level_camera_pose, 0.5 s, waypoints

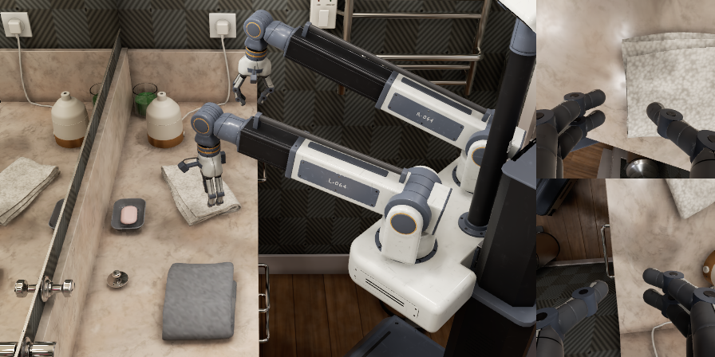R -33 1114 1737, -8 100 4, -100 -8 -2, 34, tips 0 -26 146, 12 25 147, -12 25 147. L -136 1219 1426, 0 100 0, -36 0 93, 40, tips 0 29 146, 12 -28 146, -12 -28 147. Camera 1308, 1 63 78, 100 -1 0
R492779684492600504400492498034t500500500i500500500m500500500 L466805606500600500464500593040t500500500i500500500m500500500

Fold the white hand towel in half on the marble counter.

L472807612493599492521510597040t500501500
